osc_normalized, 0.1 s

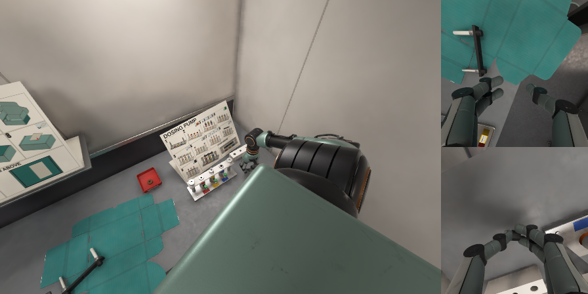R 291 -529 49, -6 6 -100, 57 82 1, 3, tips 0 -10 145, 12 8 145, -12 13 146. L 401 299 160, 0 0 -100, -100 0 0, 37, tips 0 28 146, 12 -26 147, -12 -26 146. Base. Head -50 50. Camera 100 -61 816, 41 -49 -77, -77 -64 0

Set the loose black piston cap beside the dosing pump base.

[-0.010, 0.125, -0.020, -0.025, -0.018, -0.059, 1.00, 0.000, 0.000, 0.000, 0.000, 0.000, 0.000, 0.000, 0.000, 0.000, 0.000, 0.000, 0.000, 0.000, 0.000, 0.000, 0.41, 0.000, 0.000, 0.000, 0.000, 0.000, 0.000, 0.000, 0.000, 0.000, 0.000, 0.000, 0.000, 0.000, 0.000]
